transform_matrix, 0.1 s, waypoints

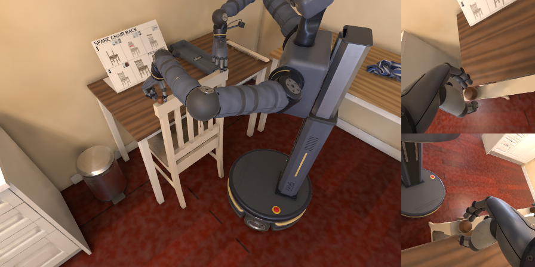R 393 -80 971, 8 -18 -98, -42 89 -20, 37, tips 15 21 124, 24 72 125, 6 73 125, -10 40 66, -21 39 57. L 559 261 971, -20 3 -98, -97 12 20, 37, tips 15 -21 125, 24 -73 126, 7 -73 125, -10 -41 65, -21 -39 58. Base. Camera 52 943 1641, 28 -61 -74, -92 -40 -2
right matrix: -0.905 -0.418 0.084 0.393 -0.426 0.886 -0.185 -0.080 0.003 -0.203 -0.979 0.971; gripper: 0.037; thumb: 0.015 0.021 0.124; index: 0.024 0.072 0.125; middle: 0.006 0.073 0.125; ring: -0.010 0.040 0.066; little: -0.021 0.039 0.057
left matrix: -0.118 -0.973 -0.196 0.559 -0.993 0.116 0.026 0.261 -0.002 0.198 -0.980 0.971; gripper: 0.037; thumb: 0.015 -0.021 0.125; index: 0.024 -0.073 0.126; middle: 0.007 -0.073 0.125; ring: -0.010 -0.041 0.065; little: -0.021 -0.039 0.058
base: 0.000 0.000 0.000

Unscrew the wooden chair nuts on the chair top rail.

right matrix: -0.980 0.195 -0.038 0.394 0.198 0.960 -0.198 -0.080 -0.002 -0.202 -0.979 0.971; thumb: 0.015 0.020 0.124; little: -0.021 0.039 0.059
left matrix: -0.671 -0.726 -0.150 0.559 -0.741 0.657 0.136 0.261 0.000 0.203 -0.979 0.970; gripper: 0.038; index: 0.024 -0.072 0.126; little: -0.021 -0.039 0.060
